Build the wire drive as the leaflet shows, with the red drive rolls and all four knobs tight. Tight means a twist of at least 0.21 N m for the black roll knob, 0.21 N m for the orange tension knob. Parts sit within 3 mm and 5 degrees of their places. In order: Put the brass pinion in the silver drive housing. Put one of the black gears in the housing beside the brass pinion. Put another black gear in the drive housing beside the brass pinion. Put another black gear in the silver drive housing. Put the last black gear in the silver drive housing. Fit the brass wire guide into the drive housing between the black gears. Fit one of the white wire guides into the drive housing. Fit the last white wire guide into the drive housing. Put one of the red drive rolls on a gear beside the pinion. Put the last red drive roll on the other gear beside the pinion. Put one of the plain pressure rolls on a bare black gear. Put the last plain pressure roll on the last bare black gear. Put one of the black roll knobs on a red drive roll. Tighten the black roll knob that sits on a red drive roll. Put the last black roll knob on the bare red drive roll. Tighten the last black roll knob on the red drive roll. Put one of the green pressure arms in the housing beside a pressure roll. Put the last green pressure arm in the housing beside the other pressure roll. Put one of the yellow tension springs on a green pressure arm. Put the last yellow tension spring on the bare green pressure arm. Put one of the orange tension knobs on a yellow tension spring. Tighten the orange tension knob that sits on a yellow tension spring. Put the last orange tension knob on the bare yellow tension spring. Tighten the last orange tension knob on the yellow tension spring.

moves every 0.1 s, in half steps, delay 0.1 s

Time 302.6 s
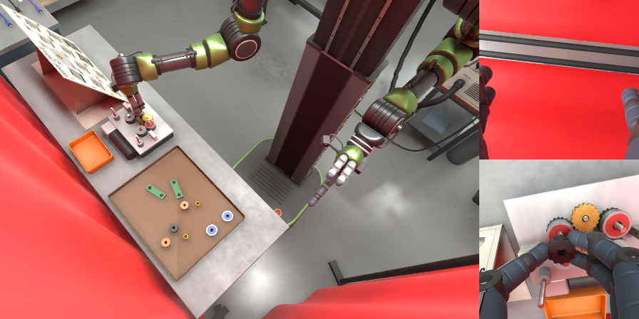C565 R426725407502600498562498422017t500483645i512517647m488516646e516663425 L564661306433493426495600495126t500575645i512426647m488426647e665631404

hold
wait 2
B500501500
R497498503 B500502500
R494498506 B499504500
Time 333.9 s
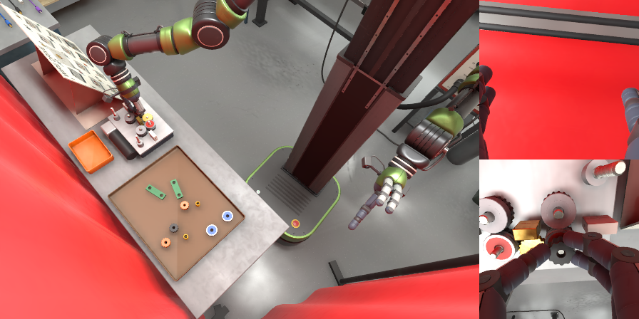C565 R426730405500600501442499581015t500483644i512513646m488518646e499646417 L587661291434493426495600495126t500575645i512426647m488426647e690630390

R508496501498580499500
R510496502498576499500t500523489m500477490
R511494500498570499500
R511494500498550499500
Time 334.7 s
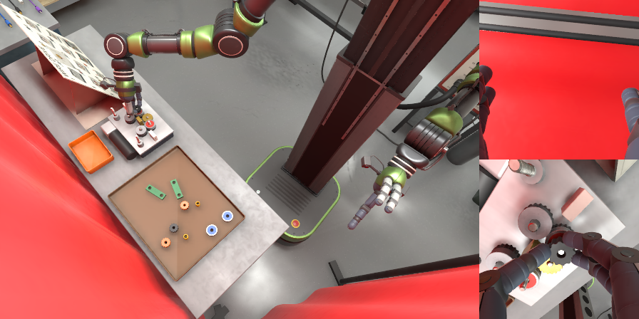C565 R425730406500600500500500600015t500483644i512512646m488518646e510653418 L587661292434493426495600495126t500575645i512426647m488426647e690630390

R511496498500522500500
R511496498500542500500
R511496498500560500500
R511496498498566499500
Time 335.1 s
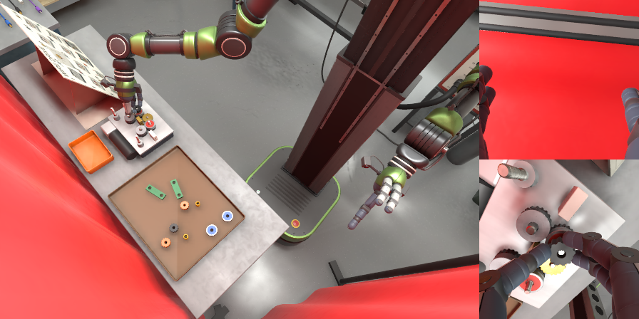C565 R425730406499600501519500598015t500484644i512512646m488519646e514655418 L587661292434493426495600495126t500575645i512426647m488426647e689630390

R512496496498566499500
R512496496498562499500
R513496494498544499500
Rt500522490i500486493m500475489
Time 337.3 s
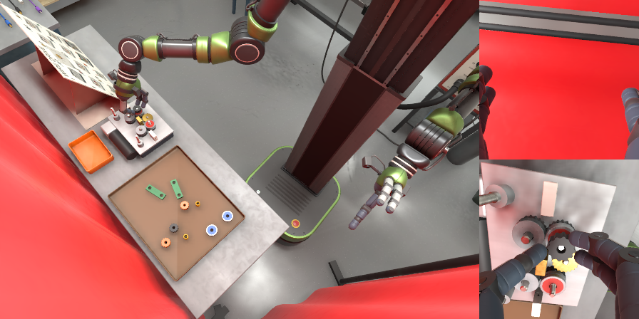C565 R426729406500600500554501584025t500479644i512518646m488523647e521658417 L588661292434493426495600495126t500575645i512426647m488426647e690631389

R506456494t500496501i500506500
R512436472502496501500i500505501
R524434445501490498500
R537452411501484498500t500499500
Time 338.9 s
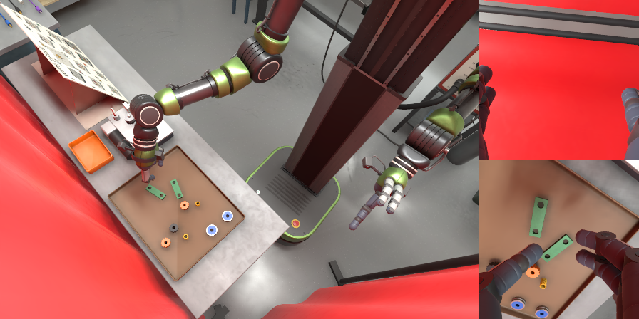C565 R454722336500600501516499599034t500474645i512525646m488525647e529659400 L588661291434493426495600495126t500575645i512426647m488426647e690631389

R554508370498476499500
R553506372498476499500
R551510376498478499500
R547520389497482501500
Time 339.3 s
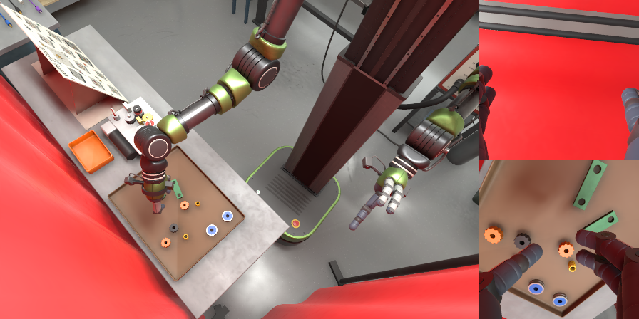C565 R463724314500600501502499600034t500474645i512525646m488525647e525655389 L588661291434493426495600495126t500575645i512426647m488426647e690631389

R540534408498484499500
R526546439
R514548469498494499500
R506536489
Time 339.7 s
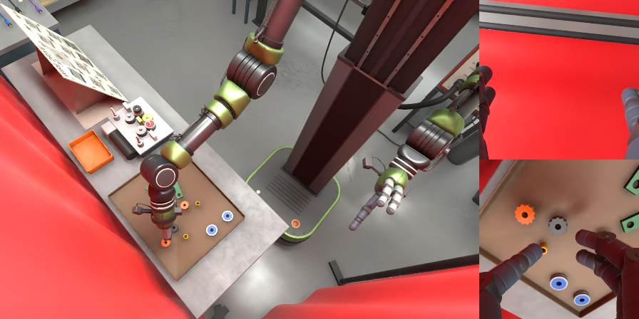C565 R468731301501600501495499600034t500474645i512525646m488525647e522650380 L588661291434493426495600495126t500575645i512426647m488426647e690631389

hold
hold
R501498503
hold
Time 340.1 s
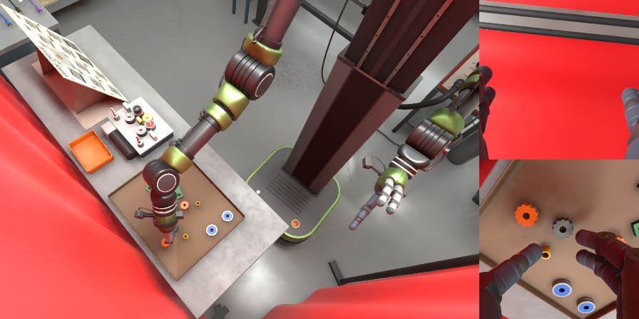C565 R468733301500600500495500600034t500474645i512525646m488525647e521650379 L588661291434493426495600495126t500575645i512426647m488426647e690630390

hold
hold
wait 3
R498518506
R495538507
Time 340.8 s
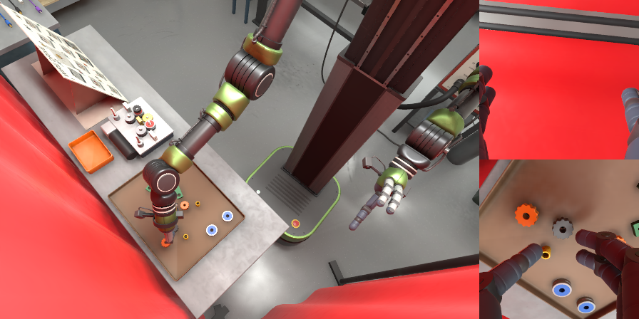C565 R468733301500600500495500600034t500474645i512525646m488525647e521650379 L588661291434493426495600495126t500575645i512426647m488426647e690630390

R495554507
R496556505
R499548504
R499534504499502502500
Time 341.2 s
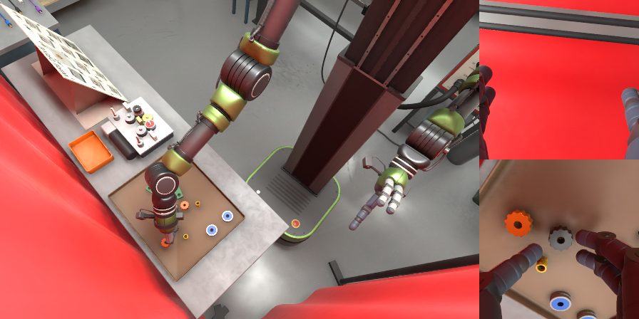C565 R467741301501600500495500600034t500474645i512525646m488525647e518647376 L588661291434493426495600495126t500575645i512426647m488426647e690631389

R501518503
hold
R502500501
hold
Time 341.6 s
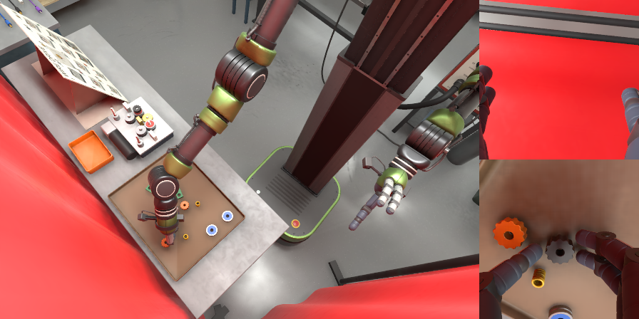C565 R467746302500600500496500600034t500474645i512525646m488525647e516644374 L588661291434493426495600495126t500575645i512426647m488426647e690630390

hold
Rt500504500i500497500m500496500
Ri500496500m500495500
Rt500504500m500495500
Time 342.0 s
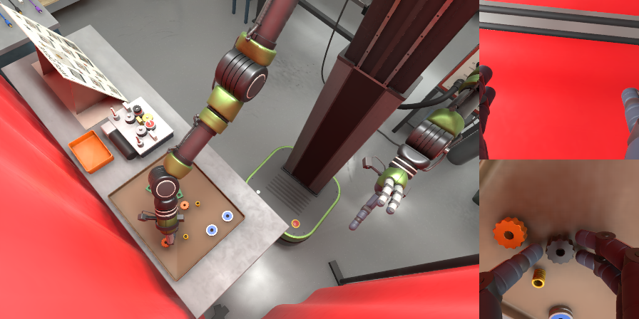C565 R467746302500600500496500600029t500477645i512523646m488522647e515644374 L588661291434493426495600495126t500575645i512426647m488426647e690630390

Rt500504500i500496500m500495500
Rt500504500i500496500m500495500
Rt500504500i500496500m500495500
Rt500499500i500496500m500500499
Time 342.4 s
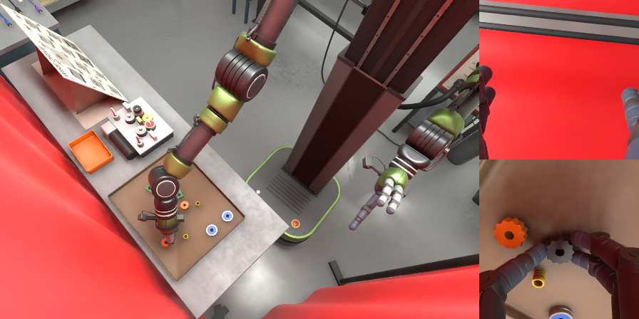C565 R467746302500600500496500600022t500480646i512519646m488518647e515644374 L588661291434493426495600495126t500575645i512426647m488426647e690630390

Rt500499500i500496500m500500499
Ri500496501
Ri500496500
Rt500504499i500499500m500498500
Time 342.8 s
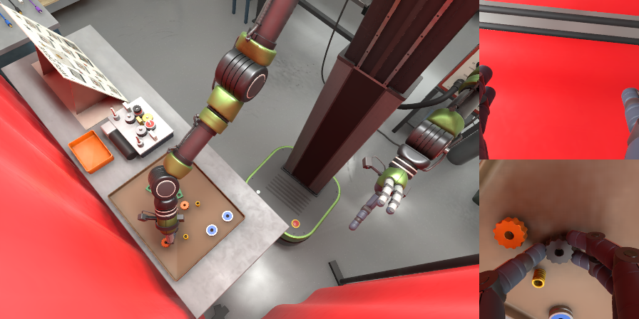C565 R467746302500600500496500600022t500479646i512515647m488519646e515644374 L588661291434493426495600495126t500575645i512426647m488426647e690630390

Rt500509497i500496497m500494498
R501496503t500510496i500495497
R501484503t500509497i500493497m500493498
R500470506500496500500t500510496i500492497m500491497
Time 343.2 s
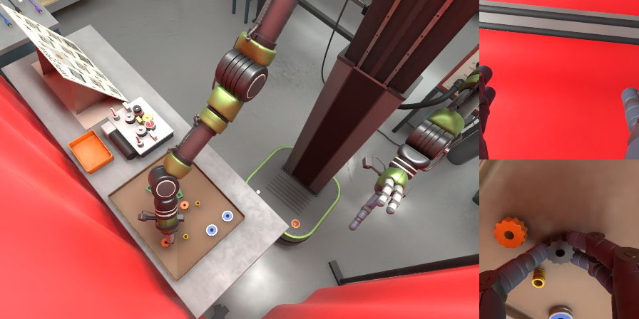C565 R467745302500600500496500600018t500481644i512515646m488518646e516645374 L588661291434493426495600495126t500575645i512426647m488426647e690630390

R494460530500474500500t500511496i500490496m500490496
R485456558500448500500
R473460590499420502500t500512496i500490496m500489496
R466468611498400506500t500514495i500488496m500488496
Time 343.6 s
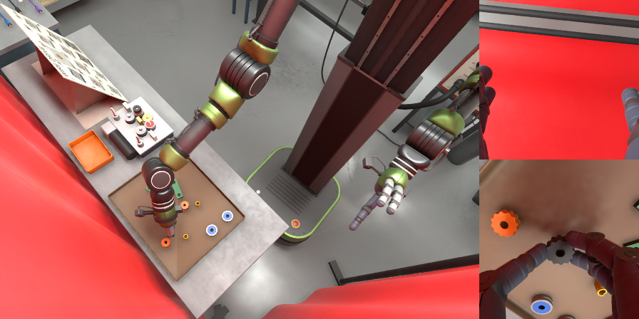C565 R464738309499600500471500596017t500482644i512515646m488517646e518649382 L588661291434493426495600495126t500575645i512426647m488426647e690630390

R464474623497390509500t500515494i500487495m500487495
R465476626497386514500t500516494i500486495m500486495
R468476624497386520500
R468474624499388527500i500487495
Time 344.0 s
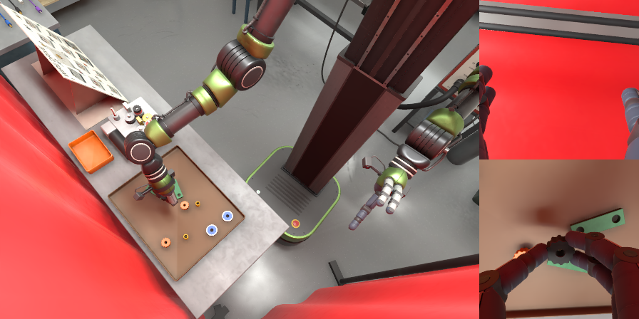C565 R459735328493600496424498565017t500482644i512514646m488517646e516651388 L588661291433493426495600495126t500575645i512426647m488426647e690631389

R468476623501390532500
R468476623506392536500
R468476623513392539500
R468476623522394540500
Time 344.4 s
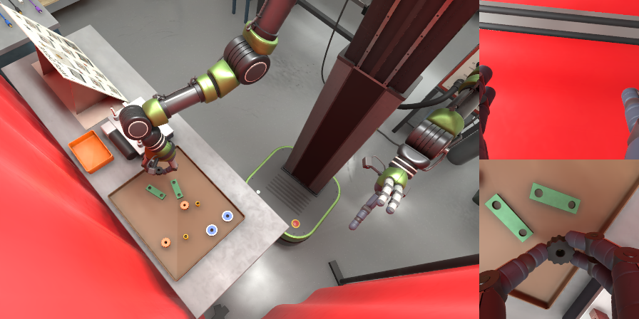C565 R452730351477596486403477497017t500482644i512514646m488517646e522656399 L588661291434493426495600495126t500575645i512426647m488426647e690631389

R468476623529394536500
R466476622537394528500
R464476621542394513500
R464476617546396497500
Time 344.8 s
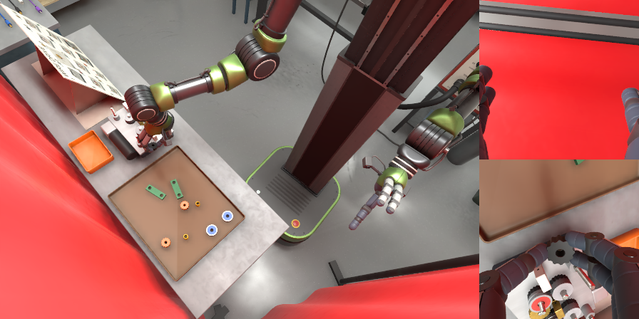C565 R446726372469594485430467437017t500482644i512514646m488517646e528659404 L588661291434493426495600495126t500575645i512426647m488426647e690631389

R462478610542400477500
R464482600537408462500
R469494580527426461500
R479508558517446470500
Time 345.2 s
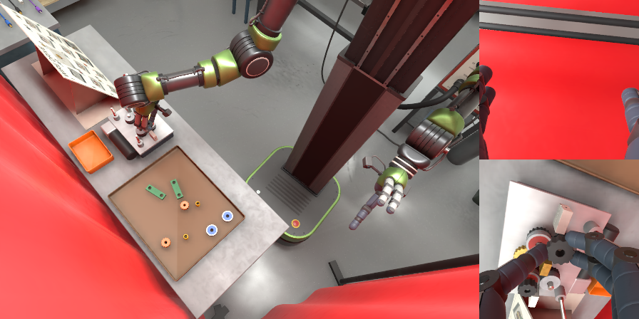C565 R440723389492600494472492404017t500482644i512514646m488517646e520657404 L588661291434493426495600495126t500575645i512426647m488426647e690631389

R490512535510468484500
hold
Rt500510497i500491497m500490497
hold
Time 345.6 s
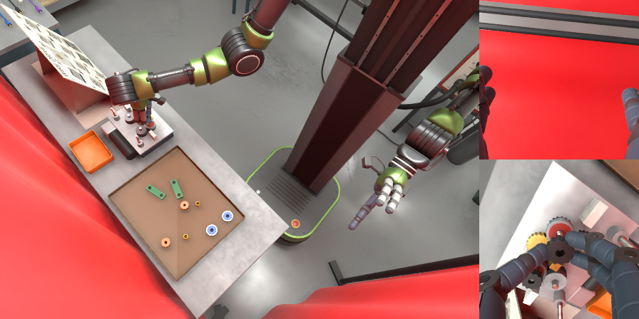C565 R439725394500600498485498401017t500482644i512514646m488517646e517655404 L588661291434493426495600495126t500575645i512426647m488426647e690631389

R502498501
hold
R497500503 B500502500
R494500506 B500504500
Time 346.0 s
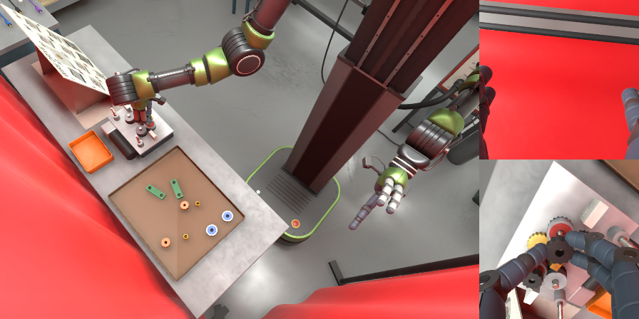C565 R439725394500600498485498401018t500481645i512514646m488517646e517655404 L588661291434493426495600495126t500575645i512426647m488426647e690631389

R488498509 B499507500
R485496512 B499510500
R482494515 B499513500
R479496518 B499514500
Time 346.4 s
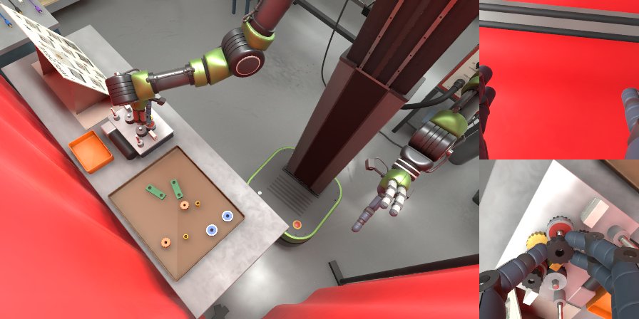C565 R439725394500600498485498401018t500481645i512514646m488517646e518654402 L591661289434493426495600495126t500575645i512426647m488426647e693631387

R476498519 B498515500
R473498522 B498515500
R473498522 B499515500
R475498521 B499514500
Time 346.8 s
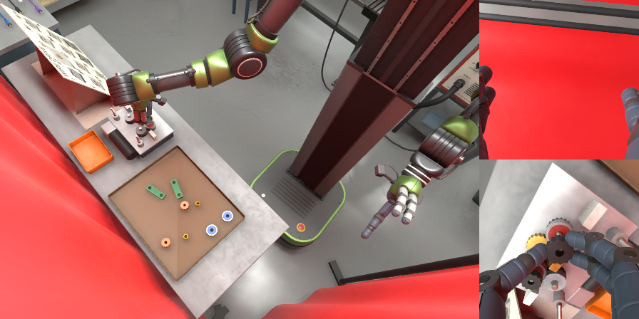C565 R439725393500600498485498401018t500481645i512514646m488517646e519652399 L596661285434493426495600495126t500575645i512426647m488426647e698631383

R476498519 B499513500
R481498517 B499510500
R485498512 B499508500
R490498509 B499505500
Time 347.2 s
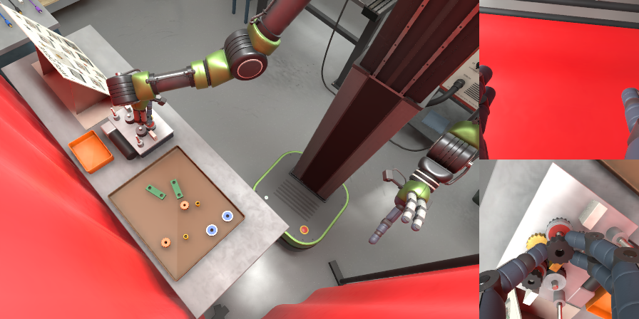C565 R439725393500600498485498401018t500481645i512514646m488517646e518650396 L600661282434493426495600495126t500575645i512426647m488426647e701631381

hold
hold
hold
hold
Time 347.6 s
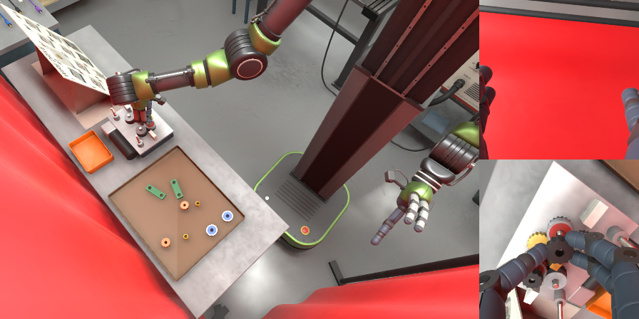C565 R439725394499600498485498401018t500481645i512514646m488517646e519650396 L600661282434493426495600495126t500575645i512426647m488426647e702631380

hold
hold
R505502498
R505506493
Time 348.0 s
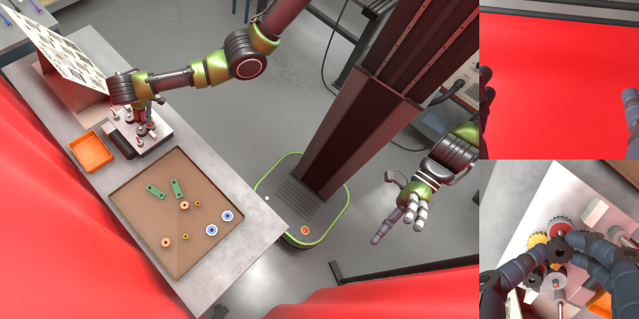C565 R439725394499600498485498401018t500481645i512514646m488517646e519650396 L600661282434493426495600495126t500575645i512426647m488426647e702631381

R504512495
R503514497
R503510499
hold
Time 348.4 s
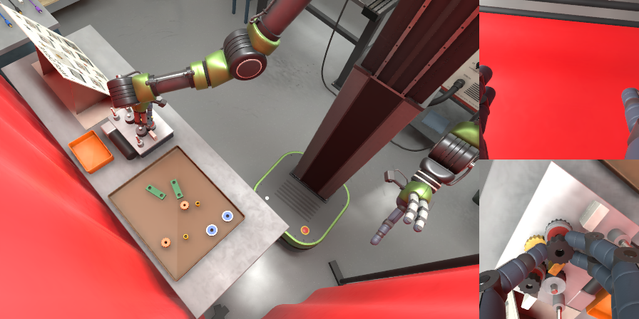C565 R439727393500600498485498401018t500481645i512514646m488517646e518650396 L600661282434493426495600495126t500575645i512426647m488426647e702631381

hold
R502498501
hold
R502500501
R502504501
R502508501
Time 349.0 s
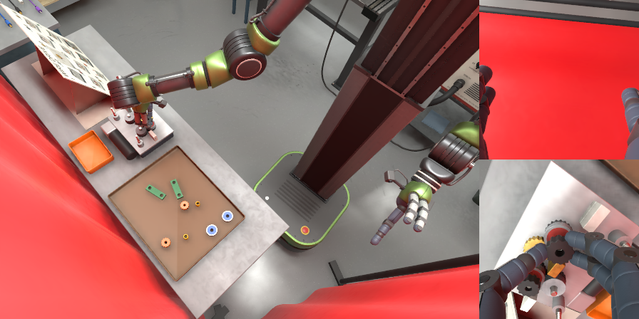C565 R439728393500600498485498401018t500481645i512514646m488517646e518650396 L600661282434493426495600495126t500575645i512426647m488426647e702631381

R502508501
R502508501
R502504501500504500500
R502502501500512500500
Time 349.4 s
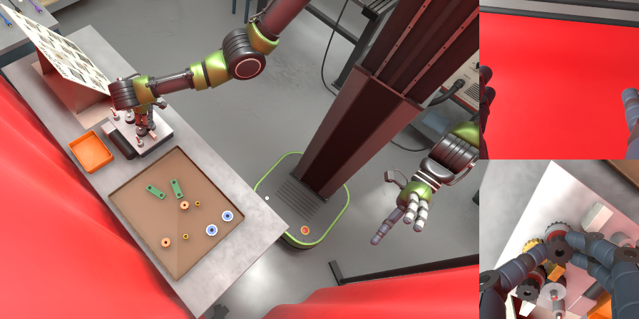C565 R439729393500600498485498401018t500481645i512514646m488517646e517649396 L600661282434493426495600495126t500575645i512426647m488426647e702631381

R502500501500540500500t500512496i500489496m500489496
R503500499500572500500t500514495i500488495m500487495
R502500501500604500500t500516494i500487494m500486495
R502500501500624500500t500511496i500491496m500490496
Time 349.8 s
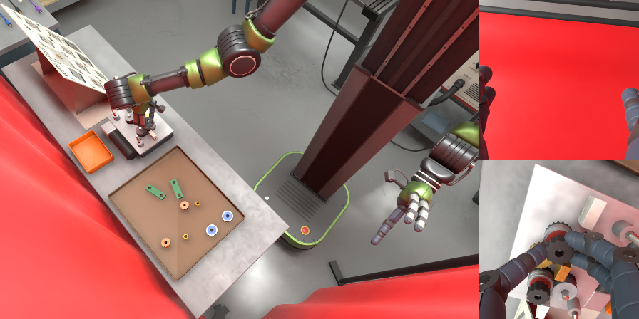C565 R439729393498600498451498413017t500481645i512514645m488516646e511645395 L600661282434493426495600495126t500575645i512426647m488426647e702631381

R502500501500634500500t500512496i500490496m500490496
R502500501500636500500t500514495i500489496m500488496
R502500501498638499500t500516494i500487495m500487495
R502500501498638499500
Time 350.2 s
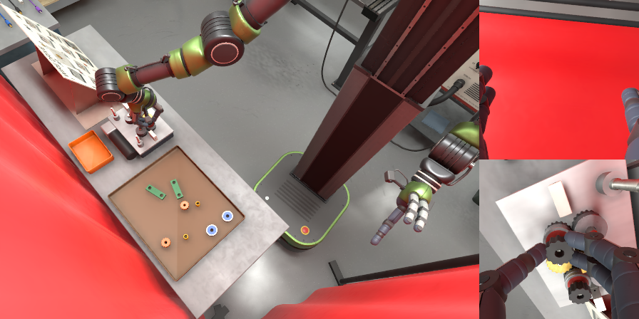C565 R439730393497600500403497474017t500481645i512514645m488516645e501637398 L600661282434493426495600495126t500575645i512426647m488426647e702631381

R504500501498638499500
R504500501498638499500
R504500501497638501500
R504500501497638501500
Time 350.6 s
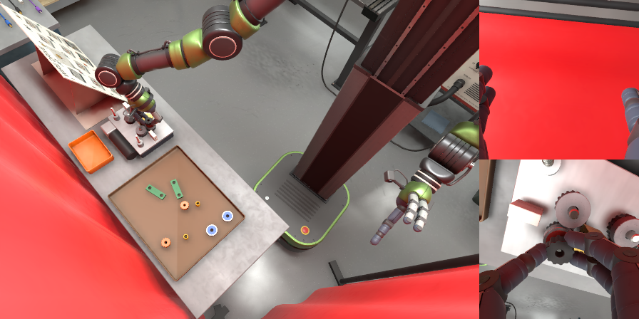C565 R439730393498600502415497553017t500481645i512514645m488516645e505641404 L600661282434493426495600495126t500575645i512426647m488426647e702631381

R504500501497638501500
R504500501497638501500
R504500501499638502500
R504500499499638502500
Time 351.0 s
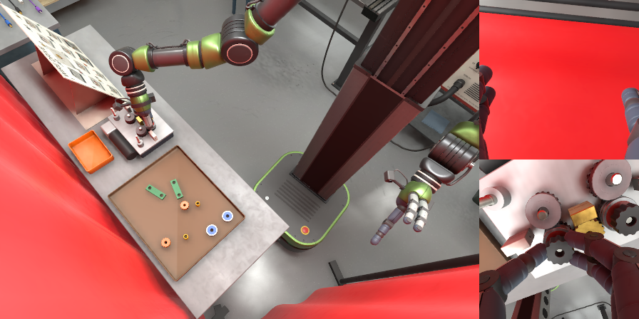C565 R439730393500600503481497598017t500481645i512514645m488516645e519651408 L600661282434493426495600495126t500575645i512426647m488426647e702631381

R504500499499638502500
R506500500499638502500
R506500500501638503500
R506500500501636503500
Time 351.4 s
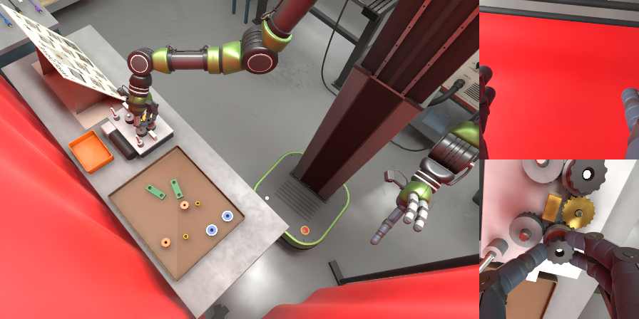C565 R439730393503600502559497581017t500481645i512514645m488516645e532657407 L600661282434493426495600495126t500575645i512426647m488426647e702631381

R504498499501624504500
R505498498501604504500
R505498498501568504500
hold
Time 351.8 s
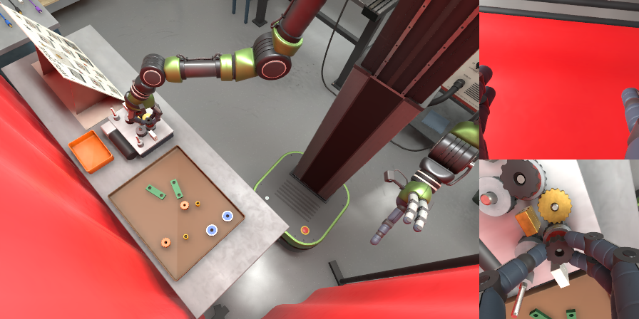C565 R439730393502600500596498529017t500481645i512514646m488516645e539660405 L600661282434493426495600495126t500575645i512426647m488426647e702631380

hold
hold
hold
R503498499502496501500t500508498i500493498m500494498
R503498497502494501500t500499500i500499500m500499500
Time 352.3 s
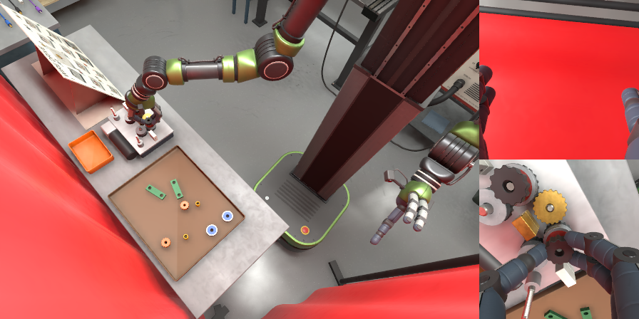C565 R439730393502600500597498525017t500481645i512514646m488516645e540660405 L600661283434493426495600495126t500575645i512426647m488426647e702631381

R503498497502492501500t500499500i500501500m500501500
R503498497500486500500t500497500i500503500m500503500
R503496499499460502500t500497500i500504500m500504500
R503494499499428502500m500503500
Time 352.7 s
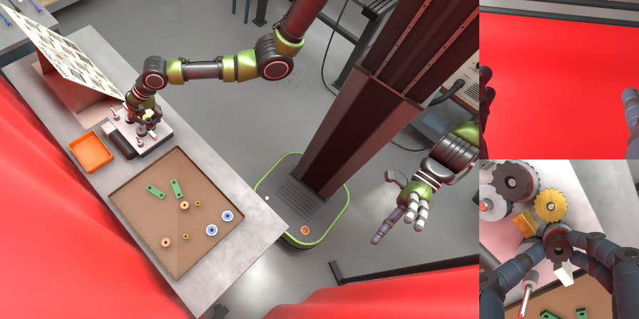C565 R439729393502600500594498534023t500477645i512517646m488519646e540660405 L600661282434493426495600495126t500575645i512426647m488426647e702631381

R500494500499396504500
R500494500499376502500
R500494500497364501500t500501500i500503500m500502500
R500496500497362501500i500503500
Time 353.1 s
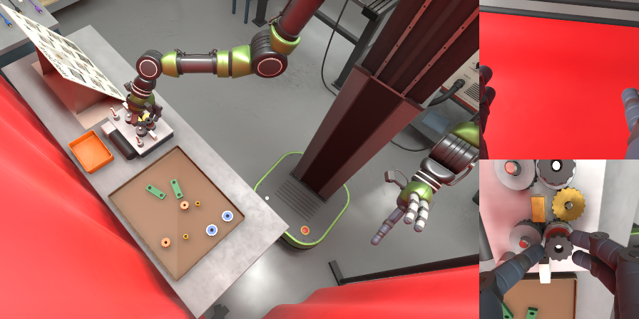C565 R439729393500600501552499585027t500476645i512520646m488520646e533658407 L600661282434493426495600495126t500575645i512426647m488426647e702631381

R500496500497360501500i500503500
R501498498498362499500t500499500
R503496499501362498500
R504496499501362498500i500501500m500501500
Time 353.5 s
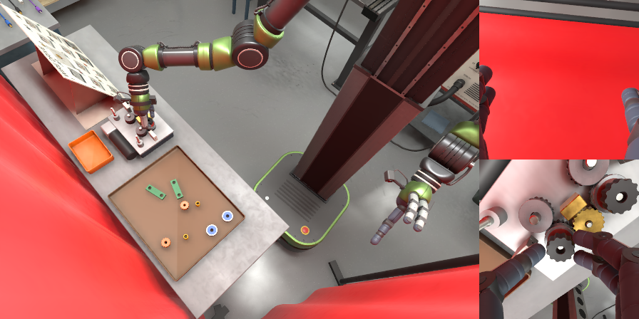C565 R439729393499600500473499596029t500476645i512522646m488522646e518651408 L600661282434493426495600495126t500575645i512426647m488426647e702631381

R504496501501360498500
R504496501501360498500
R504494501503362497500m500501500
R506496502503362497500
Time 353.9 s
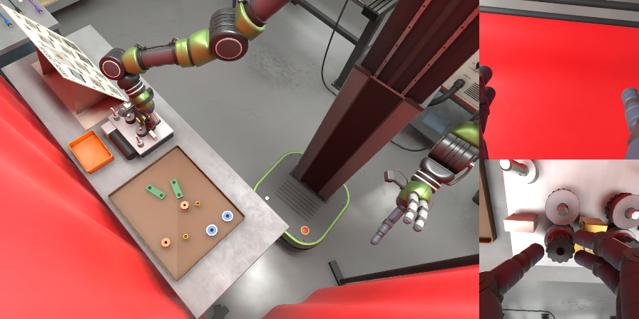C565 R439729393499600499411499545030t500476645i512523646m488523646e504640404 L600661282434493426495600495126t500575645i512426647m488426647e702631381

R506496502503362499500
R503496503503360499500
R503496503504360499500
R501494503504362501500
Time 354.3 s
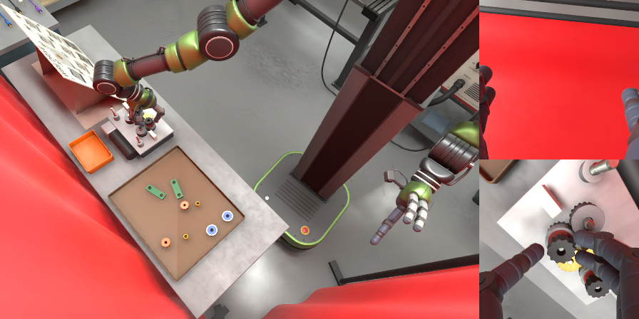C565 R439729393500600499406499465030t500476645i512523646m488523646e501637398 L600661282434493426495600495126t500575645i512426647m488426647e702631381

R503496503504362501500
R503496503504362501500
R501498503504360501500
R501498504503360503500
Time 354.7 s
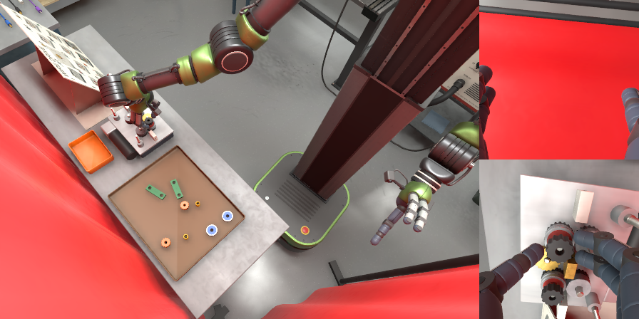C565 R439728393501600499462499408030t500476645i512523646m488523646e513646395 L600661282434493426495600495126t500575645i512426647m488426647e702631381

R501498503501360503500
R501496503501360503500
R499496502501362503500
R499496502501362504500
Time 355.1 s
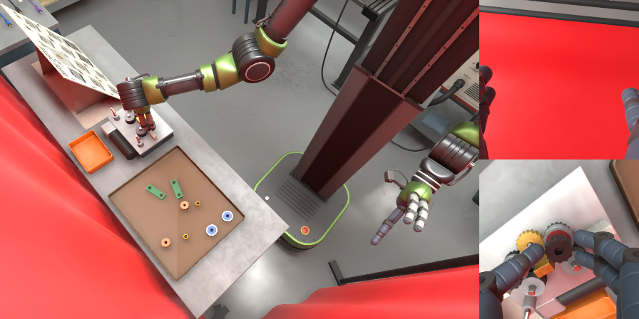C565 R439728393502600499542498409030t500476645i512523646m488523646e528655398 L600661282434493426495600495126t500575645i512426647m488426647e702631381

R499496502501362504500
R498498499501362504500
R498500499500374506500
R498502499498394506500
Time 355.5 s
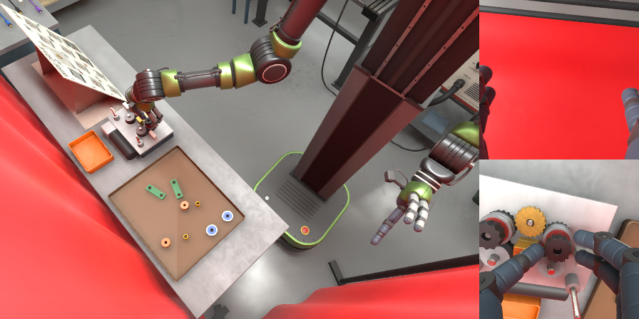C565 R439729393502600501595498468030t500476645i512523646m488523646e539659402 L600661282434493426495600495126t500575645i512426647m488426647e702631381

R497502501498432506500
hold
R498498499499490502500
R500498500
